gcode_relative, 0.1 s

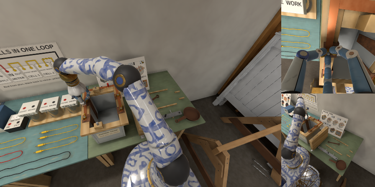R 526 331 227, 0 0 -100, -40 -91 0, 11, tips 0 -13 144, 14 5 145, -12 6 145. Base. Camera 15 128 773, 64 -19 -74, -29 -96 0

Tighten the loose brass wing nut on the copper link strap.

G91 G1 X0.5 Y0.7 Z0.0 A0.1 B0.1 C0.7 S0.0
M100 (index) 1.7 0.8 0.2
M100 (middle) -1.8 0.8 0.0
